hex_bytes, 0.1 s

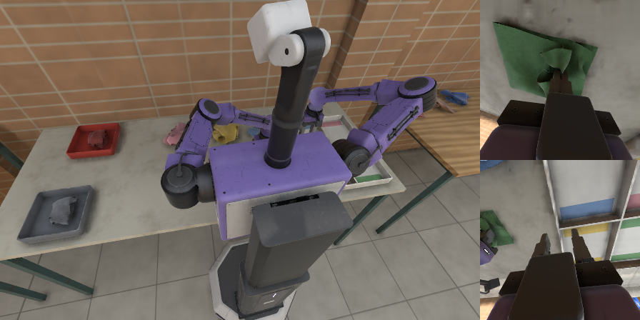R 349 734 809, 0 100 0, 98 0 21, 44. L 113 841 751, -23 97 -5, 95 23 20, 3. Base. Camera 1667, 2 76 65, 100 -3 0

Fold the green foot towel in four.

80080080080080080087C8077F8803800800800CFD800800800
